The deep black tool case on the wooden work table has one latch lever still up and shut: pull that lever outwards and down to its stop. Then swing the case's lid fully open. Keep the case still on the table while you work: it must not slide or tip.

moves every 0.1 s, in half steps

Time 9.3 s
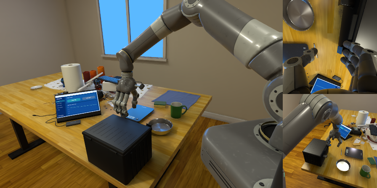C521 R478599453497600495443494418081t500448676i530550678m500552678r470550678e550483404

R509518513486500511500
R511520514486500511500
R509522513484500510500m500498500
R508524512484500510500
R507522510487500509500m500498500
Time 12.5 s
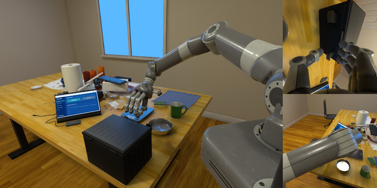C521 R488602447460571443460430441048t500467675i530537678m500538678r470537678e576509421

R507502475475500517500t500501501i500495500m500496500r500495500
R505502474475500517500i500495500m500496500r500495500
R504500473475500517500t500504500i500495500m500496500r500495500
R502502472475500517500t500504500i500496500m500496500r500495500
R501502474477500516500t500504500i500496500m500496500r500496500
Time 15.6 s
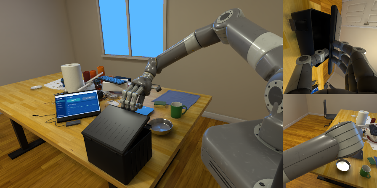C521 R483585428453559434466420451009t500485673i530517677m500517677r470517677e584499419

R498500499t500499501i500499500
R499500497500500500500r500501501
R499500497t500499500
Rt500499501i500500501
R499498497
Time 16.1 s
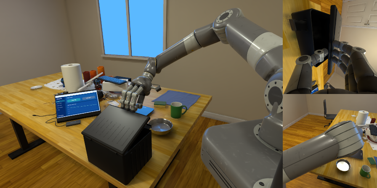C521 R483585427454560434466420451012t500482675i530517678m500518677r470517678e584499418

R496484494506500496500t500501500i500501500
R494470489512500492500t500501499m500501500r500501500
R492460483516500490500t500499499i500502499m500503500r500502500
R489458482517500488500t500498499i500502500m500502500r500503500
R485456480519500487500i500502500r500502500
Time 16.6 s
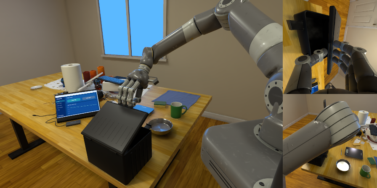C521 R480577424459571443459430442017t500480675i530518677m500520677r470520678e582487413

R482454476522500486500
R480450471523500484500
R478450466524500482500
R476454465524498482500
R475458464525498483500t500501500
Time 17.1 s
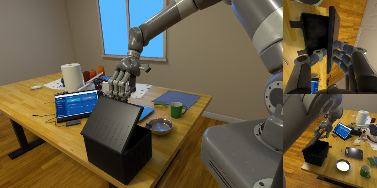C521 R475565416472587460450451428018t500479675i530519677m500520677r470520678e573467398

R475462462523500484500t500502500
R475464462523500484500
R475472464520500485500
R477478470517500488500
R486488483510500493500t500501499
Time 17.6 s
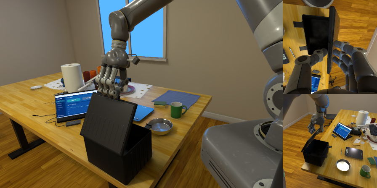C521 R468557407484596477445472421016t500480675i530519677m500520677r470520678e564456383

hold
hold
hold
R491494487506500496500t500499500
R482490472513500491500
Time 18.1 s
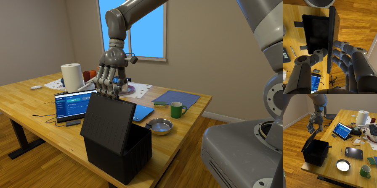C521 R467556405486597481444476421016t500480674i530519677m500520677r470520678e562455381

R474486462519500487500
R471484458520500485500
R469484457523500484500
R467486456525500483500t500500501
R468488455525500483500
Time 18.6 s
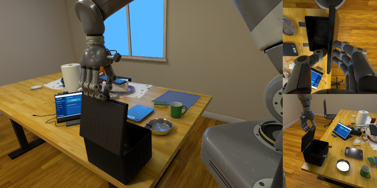C521 R460553396499600499442499418017t500479674i530519677m500520677r470520678e551452371

R470490455523500484500
R474496460522500486500t500501500
R478498461519500487500
R481502465517500488500
R482504472513500491500
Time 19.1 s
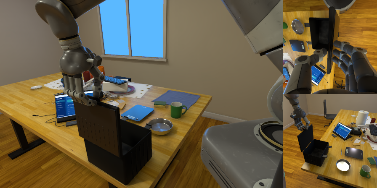C521 R453552384514597519444523421017t500480675i530519677m500520677r470520678e539454363

R490502484509500495500
Rt500499500
Rt500498500i500501500m500501500r500501500
Rt500497500i500502500
Rt500495501i500504501m500504501r500504501
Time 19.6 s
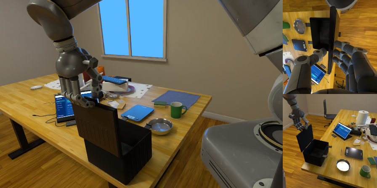C521 R452552383515597522444526421020t500478675i530520677m500521677r470521678e536455361

R497502497503500497500i500504501
R496504494506500496500t500495500i500505500m500505500r500505500
R492504488507498494500t500495500i500504500m500504500
R489504486507500494500i500503500r500503500
R490506484507500494500t500495500i500505500m500505500r500504500
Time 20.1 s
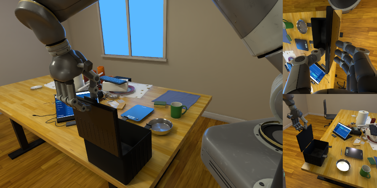C521 R450553381519594527446533423032t500471676i530526678m500526678r470526678e532457360

R491508485507500494500t500496500r500504500
R491506487509500495500t500495500i500505500m500505500r500505500
R491504487509500495500t500496500i500504500m500504500r500504500
R493504490506500496500t500496500i500504500m500504500r500504500
R496502494503500497500
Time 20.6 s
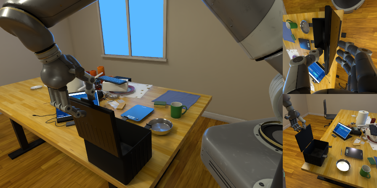C521 R448555378523592533447540425045t500465676i530533678m500533678r470533678e527459357

Rm500501500
hold
R500500500
R500500500
Rt500497500i500503500m500503500r500503500
R500502496503500499500
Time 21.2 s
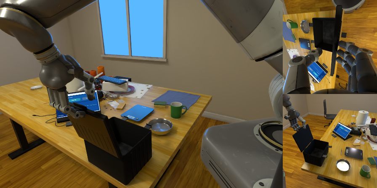C521 R448555377523591533447541425049t500463676i530535678m500535678r470535678e526460356

R497504492503500497500t500496500i500504500m500504500r500504500
R492506488504500495500t500496500i500503500m500504500r500503500
R491508487506500496500t500496500i500504500m500504500r500504500
R491508487506500496500t500495500i500504500m500504500r500504500
R491508485506500496500i500504500m500503500r500504500
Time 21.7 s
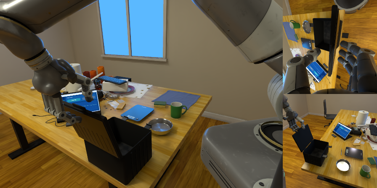C521 R446556374526589537449546427059t500458676i530540678m500540678r470540678e522462354

R491508487506500496500t500495500i500505500m500505500r500505500
R491510487506500496500
R490508489506500496500t500494500i500505500m500506500r500505500
R491508487506500496500t500496500m500504500
R492508490t500494500i500506500m500506500r500506500
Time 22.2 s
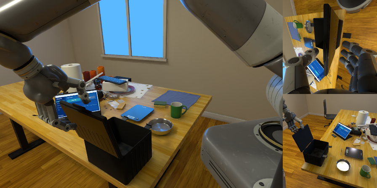C521 R443559371530586542451552430072t500451676i530547678m500547678r470547678e516466350

R495506491503500497500t500496500i500504500m500503500r500504500
R498504495t500494500i500505500m500505500r500505500
R496504494503500499500r500504500
Ri500503500
hold
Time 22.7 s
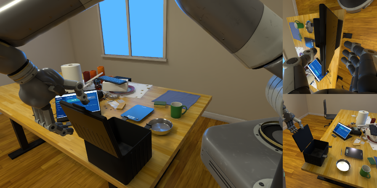C521 R442560369531584544451554431083t500446676i530552678m500552678r470553678e514468348

hold
hold
R501496498t500497500i500503500m500503500r500503500
R501492498t500496500i500504500m500504500r500504500
R500482500497500501500t500495500i500505500m500505500r500505500
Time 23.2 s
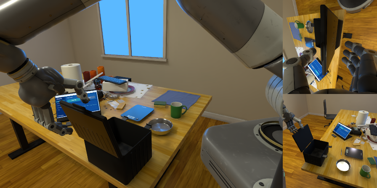C521 R442559369531584544451554431089t500443676i530556678m500555678r470556678e514468348

R500474500497500503500r500503500
R501468498496500505500t500495500i500505500m500505500r500504500
R501462498494500504500i500503500
R499456497494500504500t500494500i500505500m500505500r500505500
R497454497494500504500t500497500i500503500m500503500r500503500
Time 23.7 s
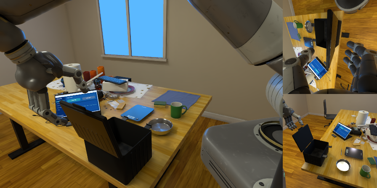C521 R442550369528587540450549429100t500438676i530561678m500561678r470560678e518464348

R495450496494500504500t500494500i500505500m500505500r500506500
R498450495494500504500t500497500i500502500m500502500r500503500e514488504
R497450497494500504500t500494500i500506500m500506500r500506500
R498450499494500504500t500497500i500503500m500503500r500502500
R499454497494500504500t500494500i500506500m500506500r500506500
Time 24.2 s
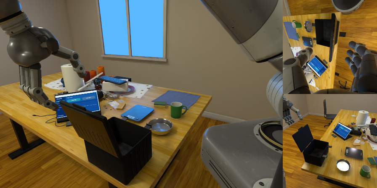C521 R441535368524591534448542426113t500431676i530567678m500567678r470567678e522460349

R497458497494500504500t500497500i500502500m500502500r500502500
R498466499t500493500i500506500m500506500r500506500
R497474501497500501500t500497500i500503500m500503500r500503500
R498482499497500501500t500493500i500506500m500506500r500506500
R500490500
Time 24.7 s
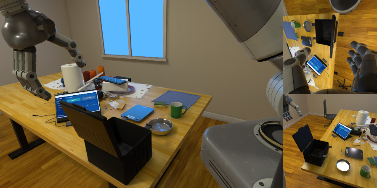C521 R440527367522593531447538424127t500424676i530574678m500574678r470574679e524459348

R502496501
hold
hold
hold
hold
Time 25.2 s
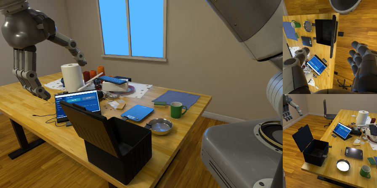C521 R440527367522592531447538424132t500421676i530576678m500576678r470576679e524459348

hold
hold
hold
hold
hold
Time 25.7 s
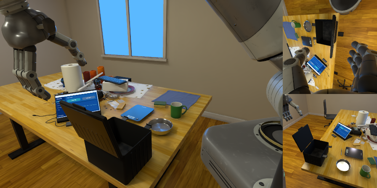C521 R440527367522592531447538424132t500421676i530576678m500576678r470576679e524459348

done
